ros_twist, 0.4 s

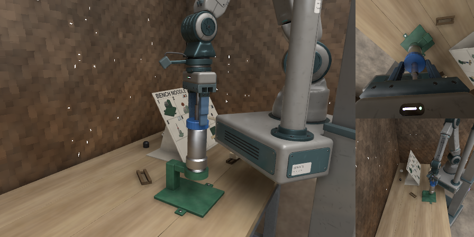R 79 317 240, -1 -1 -100, 100 1 -1, 58. Base. Camera -493 561 390, 92 -30 -24, -31 -95 0

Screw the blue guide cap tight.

twist: {linear: {x: 0.001, y: -0.001, z: 0.002}, angular: {x: 0.01, y: -0.01, z: -2.07}}
gripper: {position: 0.048}
cmd_vel: {linear: {x: 0.000, y: 0.000}, angular: {z: 0.000}}
